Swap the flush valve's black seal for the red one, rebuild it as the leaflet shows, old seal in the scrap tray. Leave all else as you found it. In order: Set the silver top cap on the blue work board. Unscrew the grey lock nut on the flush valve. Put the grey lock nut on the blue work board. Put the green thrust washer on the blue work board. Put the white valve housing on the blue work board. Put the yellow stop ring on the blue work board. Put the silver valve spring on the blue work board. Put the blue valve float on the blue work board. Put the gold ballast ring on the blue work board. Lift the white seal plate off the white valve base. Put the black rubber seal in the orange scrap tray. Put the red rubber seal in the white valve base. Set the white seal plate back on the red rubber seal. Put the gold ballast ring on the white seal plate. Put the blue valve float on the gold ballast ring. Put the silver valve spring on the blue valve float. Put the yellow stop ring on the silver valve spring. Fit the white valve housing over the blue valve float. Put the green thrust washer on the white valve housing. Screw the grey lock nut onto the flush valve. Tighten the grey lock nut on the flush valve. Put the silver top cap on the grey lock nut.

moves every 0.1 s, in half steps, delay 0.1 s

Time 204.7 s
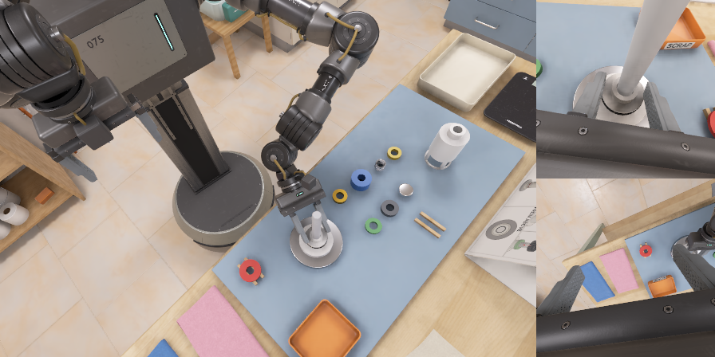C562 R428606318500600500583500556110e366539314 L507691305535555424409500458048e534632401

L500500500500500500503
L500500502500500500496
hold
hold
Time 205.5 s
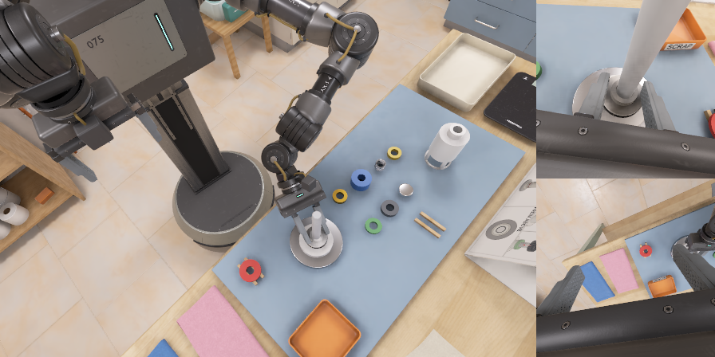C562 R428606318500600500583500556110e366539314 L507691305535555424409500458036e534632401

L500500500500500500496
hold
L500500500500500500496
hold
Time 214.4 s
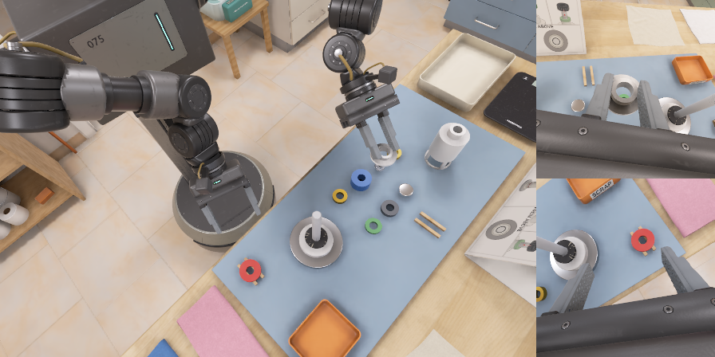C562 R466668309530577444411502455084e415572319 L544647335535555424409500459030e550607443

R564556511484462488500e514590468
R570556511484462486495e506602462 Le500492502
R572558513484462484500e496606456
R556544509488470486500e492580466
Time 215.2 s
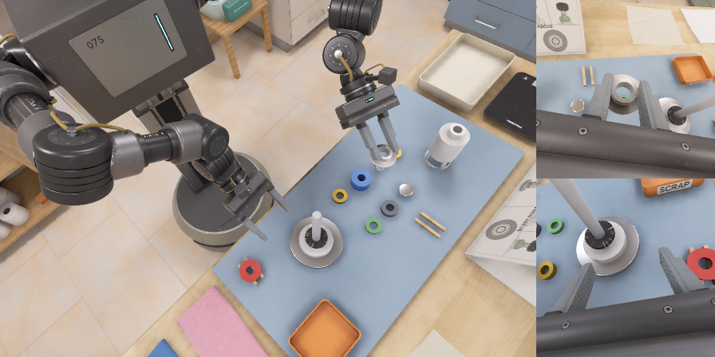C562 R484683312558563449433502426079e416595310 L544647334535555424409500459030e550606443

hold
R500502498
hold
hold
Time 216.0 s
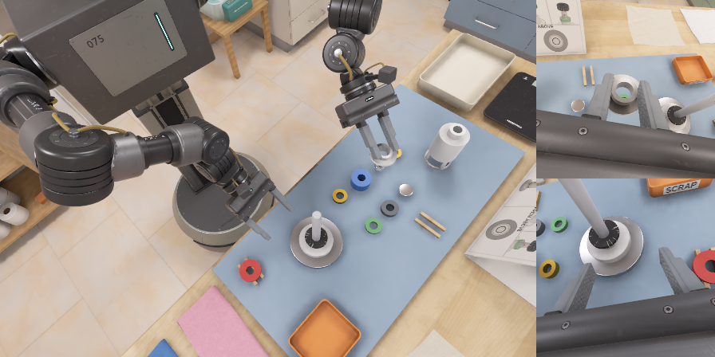C562 R489687314564560452440502420080e415600309 L544647335535555424409500458030e550606443

R554540495490476490495e482560476
R548526486494486492500e488544488
R544518484e494540494
R540510482e498530498
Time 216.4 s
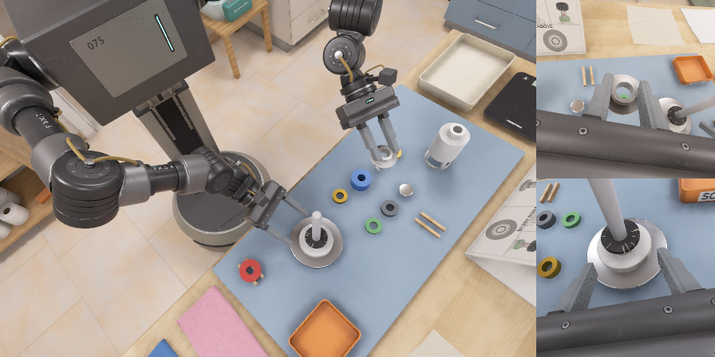C562 R498694311572554457448500414075e413610306 L544647334535555424409500458030e550606443

R532510484e498528498
R520504488e498516498
R506504496500500500503 L498502500
hold
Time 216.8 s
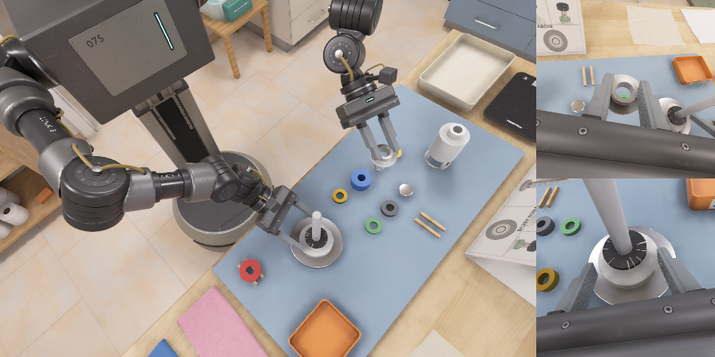C562 R503695309572554457449500414075e412615306 L544647334535555424409500458030e550606443

hold
R500498500500500500497
hold
hold
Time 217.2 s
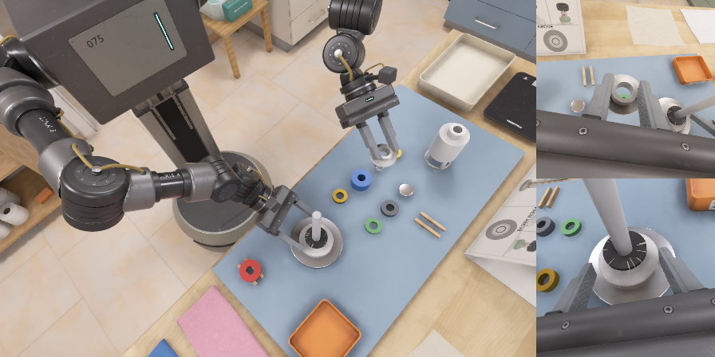C562 R503695309572554457449500414078e413614306 L544647334535555424409500459030e550606443

R506502494
R514502490
R522502486
R524500484500498500497e502510502
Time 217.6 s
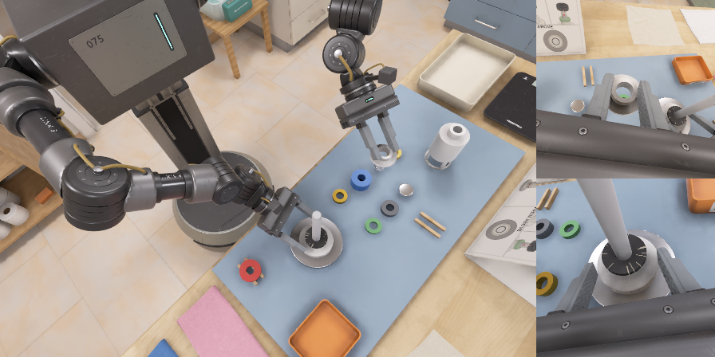C562 R505695308572554457449500414074e413615307 L544647334535555424409500458030e550606443

R522500484e500514502
R518500486e502508502
R512500492
hold
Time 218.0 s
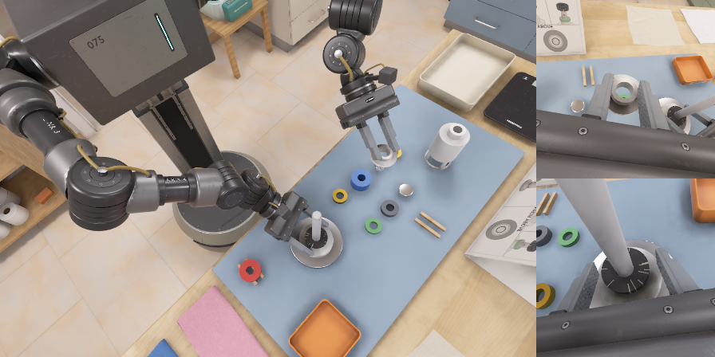C562 R509696305572554458449500414071e414617308 L544647334535555424409500459030e550606443

hold
R500500500500500500497
hold
R498500500500500500497
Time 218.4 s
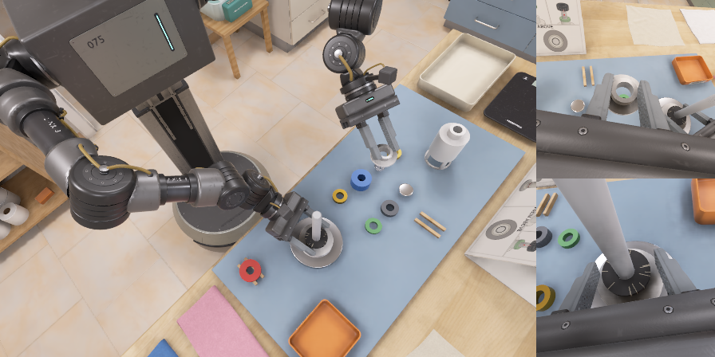C562 R509696305572554458449500414068e414617308 L544647334535555424409500459030e550606443

hold
R500498500500500500497
hold
R500500500500500500497
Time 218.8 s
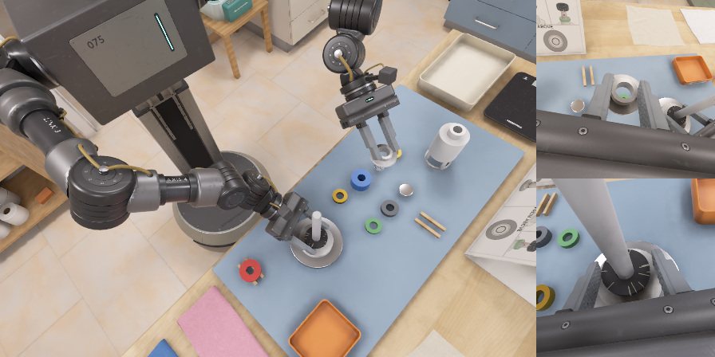C562 R509695305572554458449500414062e414617308 L544647334535555424409500459030e550606443

hold
R498500500500500500497
hold
R500498500500500500497
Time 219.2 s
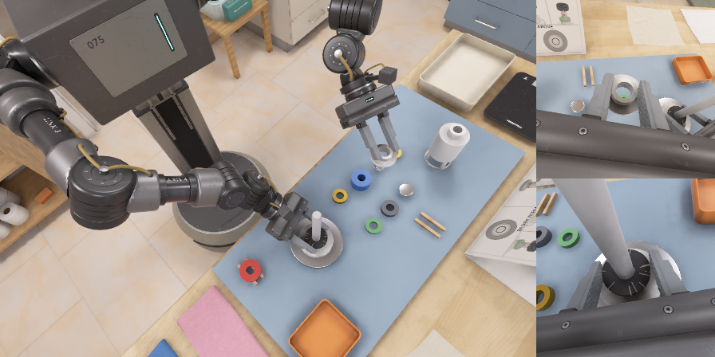C562 R509696305572555458449500414056e414617308 L544647334535555424409500459030e550606443

hold
R500500498500500500497
hold
hold
hold
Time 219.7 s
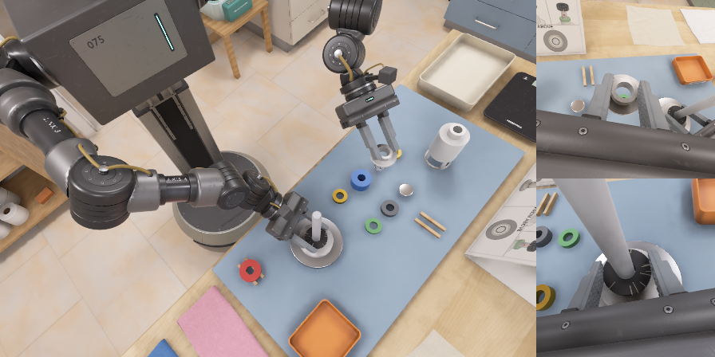C562 R509696305572555458450500414054e414617308 L544647334535555424409500458030e550606443

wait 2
R500498498
R498492498
R498488498
R498486500
R498486500
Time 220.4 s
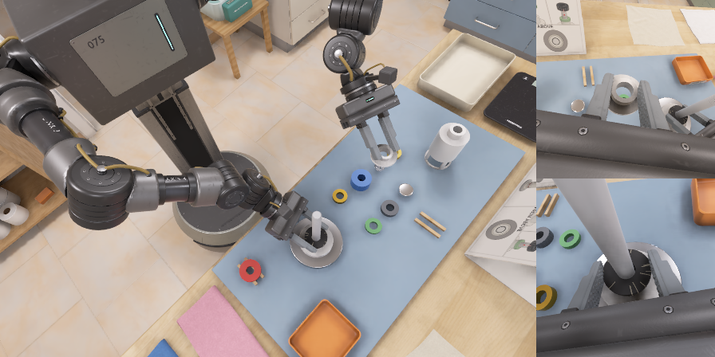C562 R509694305572555458450500414054e414616307 L544647334535555424409500459030e550606443

R500486500
R500490498
hold
hold
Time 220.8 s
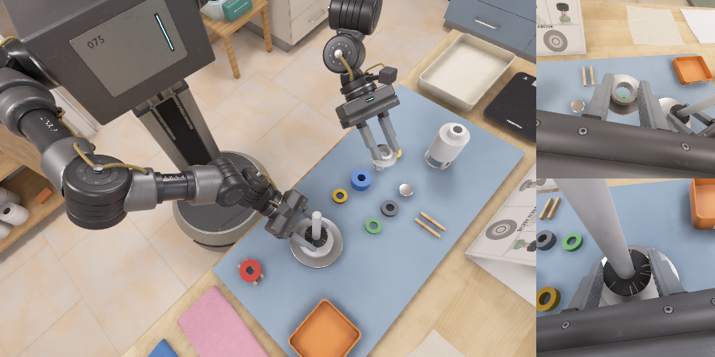C562 R509692305572555458450500414054e413614307 L544647334535555424409500459030e550606443

hold
R500488500
R500476500
R500466500
R498466502
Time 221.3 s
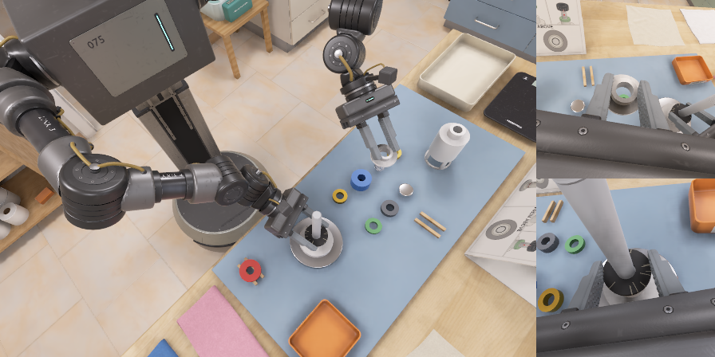C562 R509689305572555458449500414054e413612306 L544647334535555424409500459030e550606443

R498466502
R500466502
R500468500
R500466500
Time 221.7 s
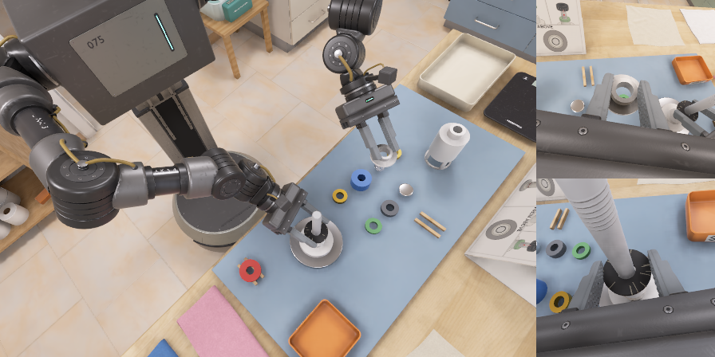C562 R509682305572555458449500414054e412608306 L544647334535555424409500459030e550606443

R500466500
R500466502
R500466502
R500466500
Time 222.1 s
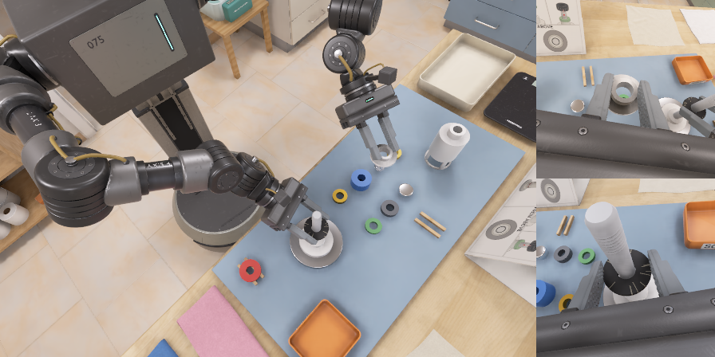C562 R509675305572555458449500414054e411604305 L544647334535555424409500459030e550606443

R500466500
R500464500
R500466500
R500468500e498474502
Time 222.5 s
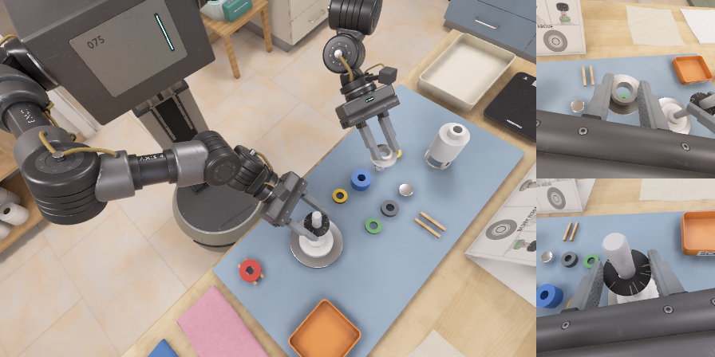C562 R509669305572555458449500414054e410600305 L544647334535555424409500459030e550606443

R498466498e498474502
R498464498e496472502
R498468500
R500464502
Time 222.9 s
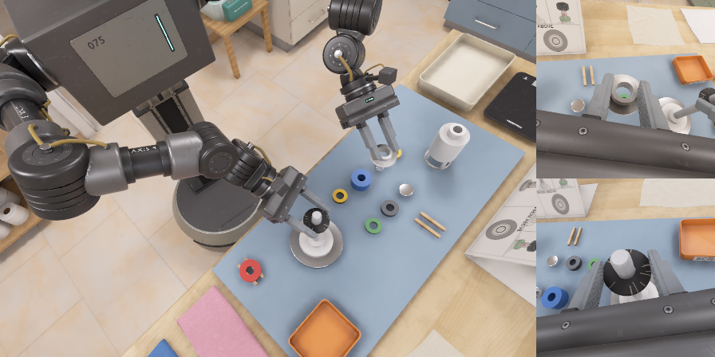C562 R509662305572555458449500414054e410595305 L544647334535555424409500458030e550607443

R498466502
R500466500
R498466500
R496464500
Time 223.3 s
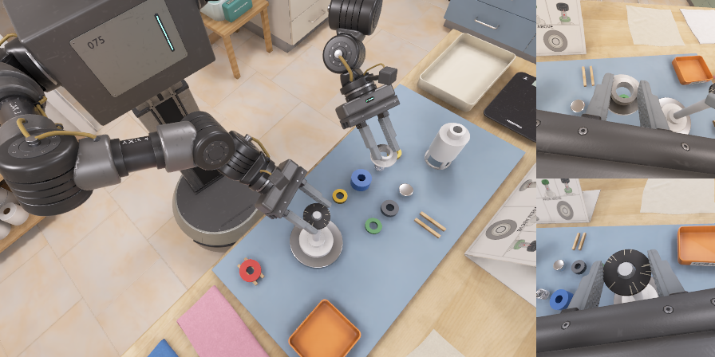C562 R509656305572555458449500414054e409591305 L544647334535555424409500459030e550607443

R496460494500502500500
R494462482
R490478456500504500500
R485498430500508500500
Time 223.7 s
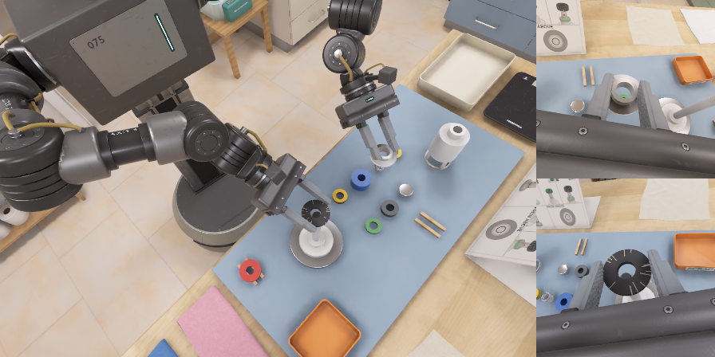C562 R508649302572555457448500414054e406587304 L544647334535555424409500459030e550607443

R479512408500510500500
R479518400500510498500
R477524398500510500500e470518474
R479530402500510500500e478522480
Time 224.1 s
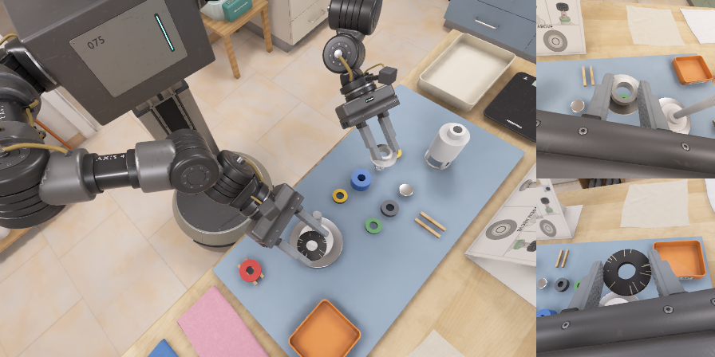C562 R504653283569555452443500418054e400590299 L544647334535555424409500459030e550606443

R487540412502510502500
R495556418502510502500
R505568428504510504500
R511576434504508504500
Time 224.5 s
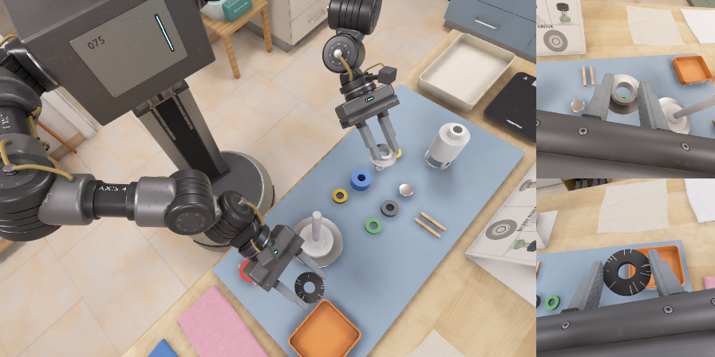C562 R503663267564557448437500422054e400598297 L544647334535555424409500458030e550607443

R515582440504508504500
R513584444504508504500
R512584452504508504500
R512580456502508504500
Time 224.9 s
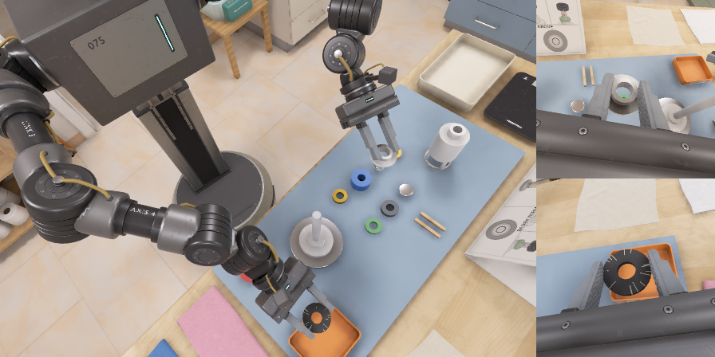C562 R506679255560560447433501426054e407612301 L544647334535555424409500458030e550607443

R510570468502506504500
R508558482
R504552490500502500500
R500554496
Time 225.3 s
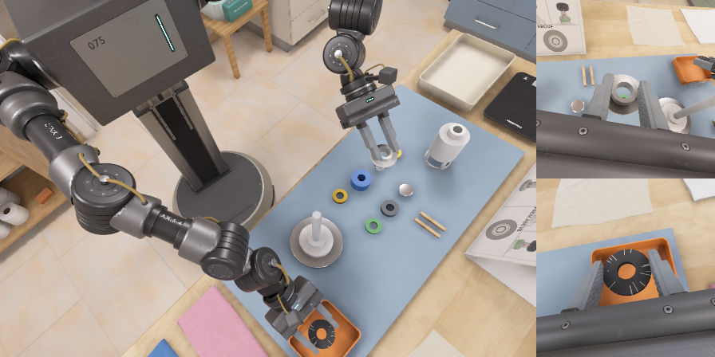C562 R508691250557562446431500427054e413624308 L544647334535555424409500459030e550607443

R500552498
R500546500
R502534500
R500522500
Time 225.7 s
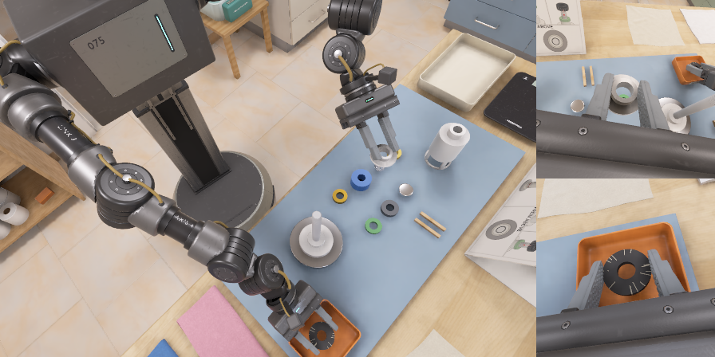C562 R508700250557562446431500428054e416633314 L544647334535555424409500458030e550607443

R500510502
R500504502
hold
hold
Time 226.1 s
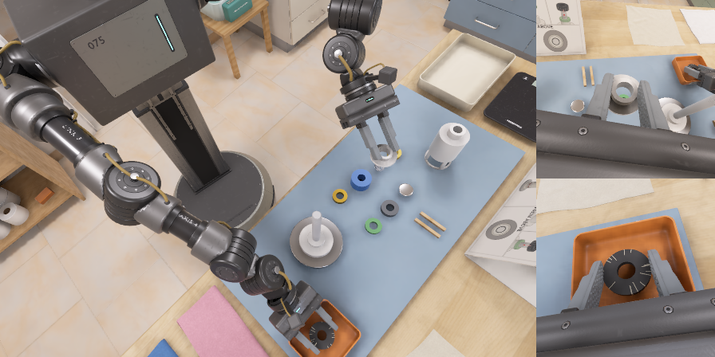C562 R508702250557562446431500428054e417634315 L544647334535555424409500459030e550607443

hold
R500506500
R498512500
hold
hold
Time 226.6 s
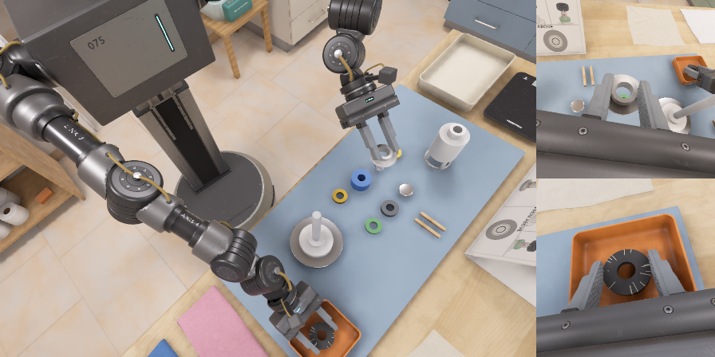C562 R508703250557562446431500428054e417636316 L544647334535555424409500458030e550607443

hold
R500500500500500500516
hold
hold
hold
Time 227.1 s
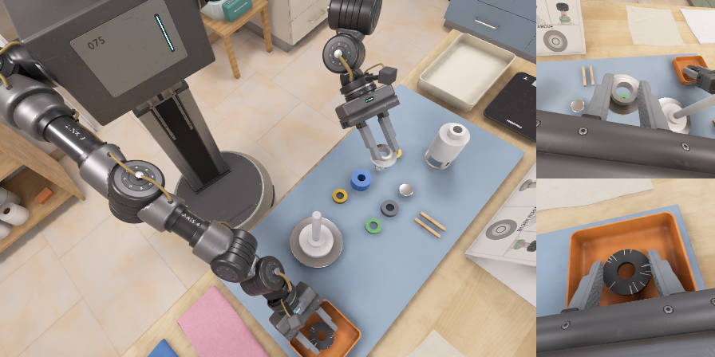C562 R508703250557562446431500428061e418636317 L544647334535555424409500458030e550607443

hold
hold
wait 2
R500484502
R498466502500500500505
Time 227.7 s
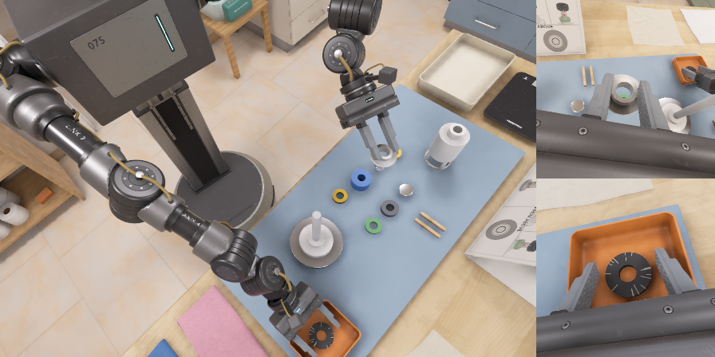C562 R508703250557562446431500428070e417636316 L544647334535555424409500459030e550607443

R496448502
R494442504
R488440510e472432458
R480444522
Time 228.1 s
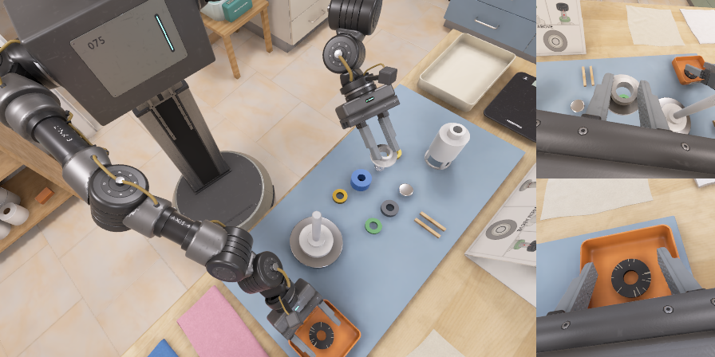C562 R507694251557561446431500428075e412624307 L544647334535555424409500459030e550607443

R458464542498500498500
R437482557
R423496567498500496503
R419498569
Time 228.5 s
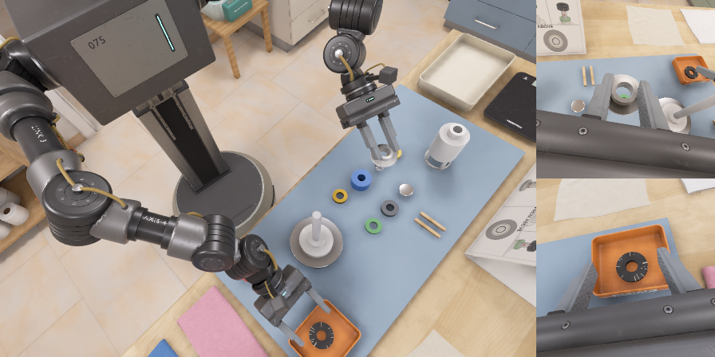C562 R498687259558560445431500428075e400614296 L544647334535555424409500459030e550607443

R421502569498500498497
R423502571496500498497
R423504573496500498500e458490478
R421504573498500496500e460494482
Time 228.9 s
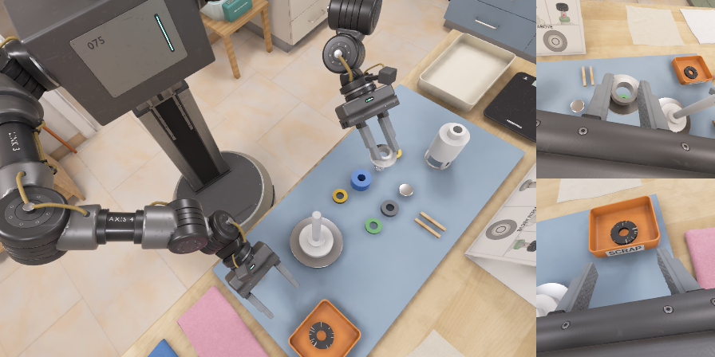C562 R483687273559557443431500428075e390611290 L544647334535555424409500459030e550607443

R421506571498500496500
R427510565498500498500
R441516557498500498500
R456526544498500498504
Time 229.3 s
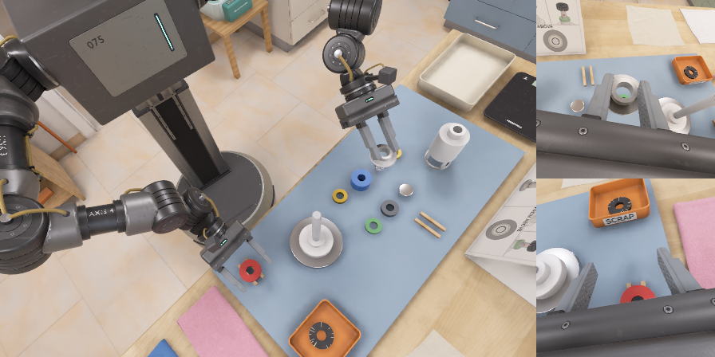C562 R468688286561555443431501428075e383612287 L544647334535555424409500459030e550606443

R476538524498500500500
R492546506498500500497e512514506
R504542496500500500500e518508508
R506534494e516506508
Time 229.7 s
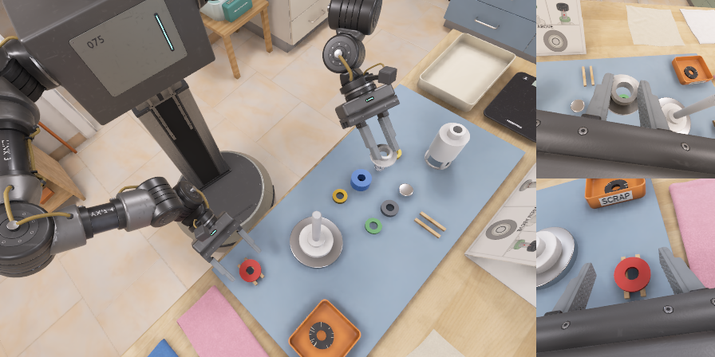C562 R464695290561554442431500428078e385616288 L544647334535555424409500458030e550606443

R504520496e508506504
R500508498e504500502
hold
hold
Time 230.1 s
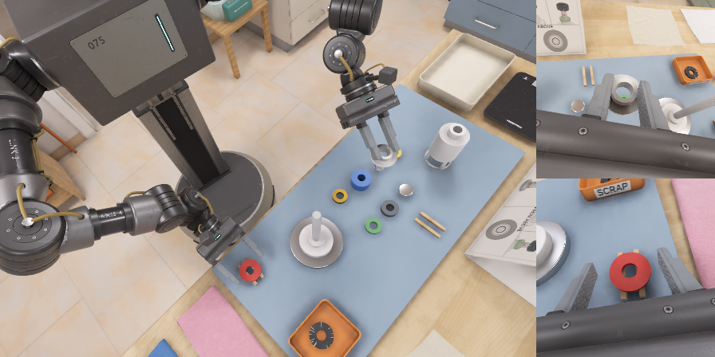C562 R465699289561554442431500428076e386616289 L544647334535555424409500458030e550607443

hold
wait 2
R504506496500500500503
R508512492500500500496
R510516490
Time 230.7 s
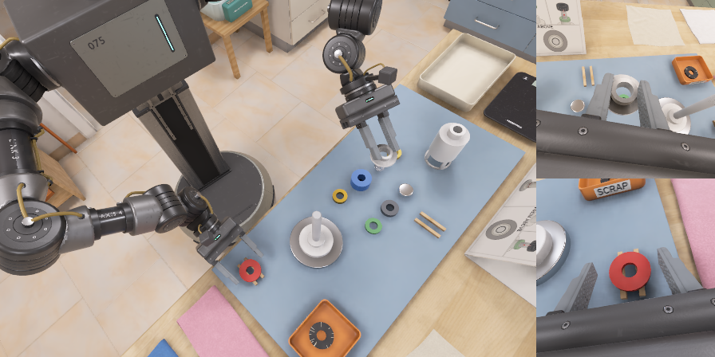C562 R465699289561554442431501428076e387617289 L544647334535555424409500459030e550607443

R508514490e498514502
R504514494
R500512496
R500512500500500500500
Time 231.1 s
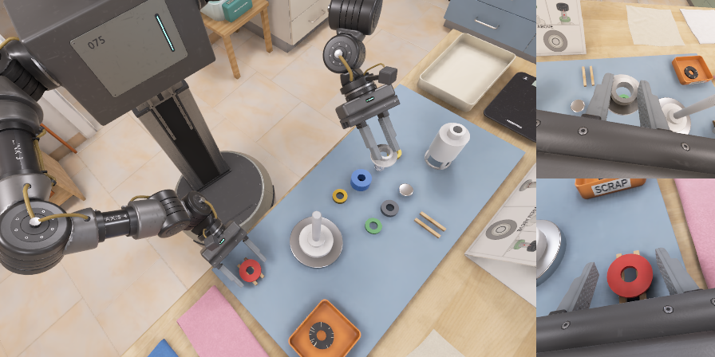C562 R467702288561554442431500428072e387619289 L544647334535555424409500459030e550607443

R500510500e496514500
R500508500e494514500
R500502500500500500503
R500500500
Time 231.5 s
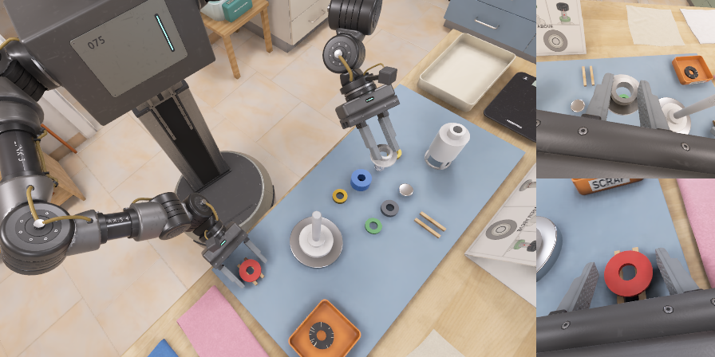C562 R467704287561554442431500428072e386621289 L544647334535555424409500459030e550607443

R500500500500500500497
R500500500500500500497
hold
R498500500500500500497
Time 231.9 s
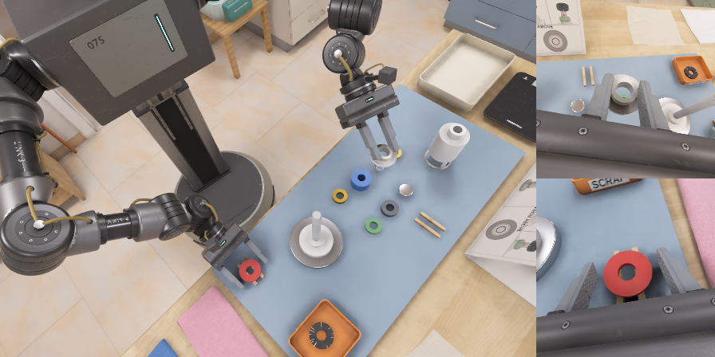C562 R467704287561554442431500428069e386621289 L544647334535555424409500458030e550607443

R498500500
R498500500500500500497
R500500500500500500497
hold
